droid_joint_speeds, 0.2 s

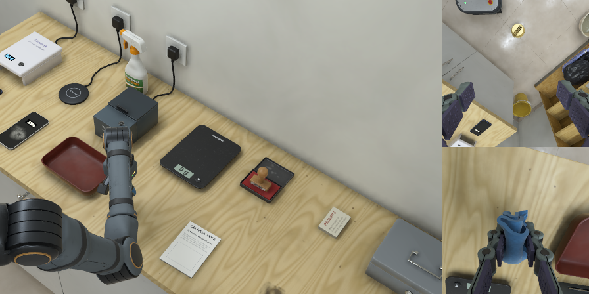R joints 12 27 90 27 -101 33, 477 -369 77, 0 0 -100, 54 84 0, 23. L joints -2 134 119 129 -69 22, 402 337 399, 0 0 -100, 0 100 0, 106. Torso joints 899. Camera -559 -385 1431, 65 -16 -74, -15 -99 7

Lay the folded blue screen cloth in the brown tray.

[0.65, -0.64, -0.69, -0.70, 0.02, 0.12, 0.79, -0.03, 0.02, -0.02, 0.02, 0.02, -0.02, 0.00, 0.000]
